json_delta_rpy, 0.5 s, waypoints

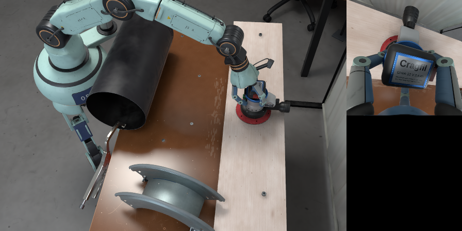R 607 410 95, 33 19 -92, 51 -86 0, 59, tips 0 -41 147, 35 23 147, -25 17 147. Camera 1111 -201 1065, -51 29 -81, 58 81 -8

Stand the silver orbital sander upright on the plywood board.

{"arm": {"position": {"x": -1.2, "y": 0.9, "z": -3.3}, "rotation": {"roll": 0.2, "pitch": -0.1, "yaw": 0.0}, "grip": 0.77, "thumb": {"thumb_x": 0.0, "thumb_y": -26.9, "thumb_z": -1.8}, "index": {"index_x": 20.7, "index_y": 10.5, "index_z": -0.7}, "middle": {"middle_x": -20.1, "middle_y": 10.7, "middle_z": 0.6}}}
